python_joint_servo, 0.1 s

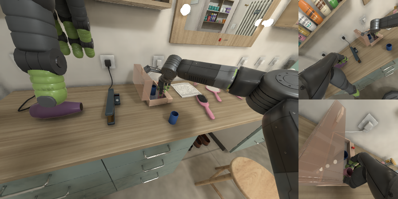R joints 131 38 -113 82 76 -68 66, 694 -259 850, 0 -1 -100, 95 -32 0, 24, tips 15 26 124, 21 65 125, 4 66 125, -12 60 122, -28 62 109. L joints 154 17 -66 97 104 -115 84, 369 18 1138, 0 0 -100, -100 0 0, 96, tips 15 12 123, 21 -106 124, 4 -106 125, -13 -107 122, -28 -104 102. Torso joints 106. Camera 236 -28 1181, 74 -27 -61, -28 -96 8
right.servo_j([2.290, 0.672, -1.976, 1.431, 1.325, -1.178, 1.146])
right.gripper.move(0.024)
right.move_thumb(0.015, 0.026, 0.124)
right.move_index(0.021, 0.065, 0.125)
right.move_middle(0.004, 0.066, 0.125)
right.move_ring(-0.012, 0.060, 0.122)
right.move_little(-0.028, 0.062, 0.109)
left.servo_j([2.687, 0.301, -1.152, 1.685, 1.809, -2.011, 1.474])
left.gripper.move(0.096)
left.move_thumb(0.015, 0.012, 0.123)
left.move_index(0.021, -0.106, 0.124)
left.move_middle(0.004, -0.106, 0.125)
left.move_ring(-0.013, -0.107, 0.122)
left.move_little(-0.028, -0.104, 0.102)
torso.move(0.106)

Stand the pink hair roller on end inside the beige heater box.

right.servo_j([2.289, 0.673, -1.976, 1.430, 1.326, -1.178, 1.144])
right.gripper.move(0.011)
right.move_thumb(0.015, 0.027, 0.124)
right.move_index(0.021, 0.064, 0.125)
